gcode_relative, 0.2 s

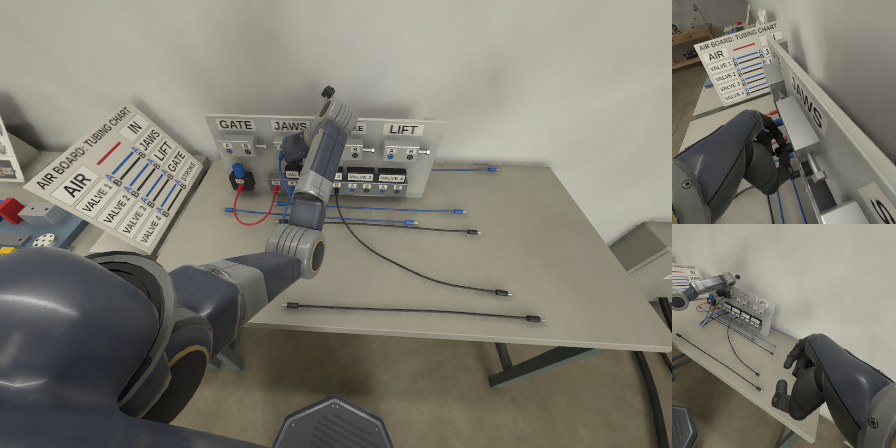R 381 -474 1271, 1 45 -90, 82 51 26, 10, tips 17 29 106, 18 64 108, 6 44 74, -10 40 66, -21 39 59. L 656 390 1040, 39 15 -91, 36 -93 0, 2, tips 17 -36 106, 19 -60 109, 7 -45 63, -10 -43 56, -22 -42 51. Base. Head 24 50. Camera 105 30 1514, 59 26 -77, 41 -91 0

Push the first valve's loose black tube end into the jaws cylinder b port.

T1 G91 G1 X0.0 Y0.0 Z0.0 A0.0 B0.0 C0.0 S9.4
T2 G91 G1 X-0.4 Y-0.1 Z0.3 A0.0 B0.0 C0.0 S5.7
T2 M100 (thumb) 0.1 3.6 0.3
T2 M100 (index) -0.9 -2.4 -0.7
